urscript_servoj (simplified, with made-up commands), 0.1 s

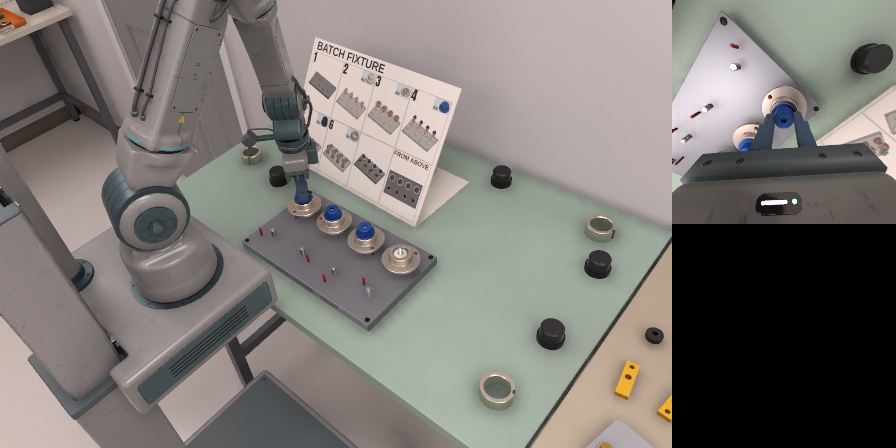R joints 17 29 26 137 -35 20 -98, 395 40 78, 0 1 -100, 67 74 1, 28. Torso joints 611. Base. Camera -169 -729 850, 47 56 -68, 68 -72 -12
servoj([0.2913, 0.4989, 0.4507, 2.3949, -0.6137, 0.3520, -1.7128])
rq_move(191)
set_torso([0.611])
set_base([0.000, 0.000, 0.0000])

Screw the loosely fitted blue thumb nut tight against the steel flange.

servoj([0.1755, 0.4752, 0.3193, 2.3982, -0.4417, 0.3223, -1.3256])
rq_move(253)
set_base([0.000, 0.000, -0.0002])
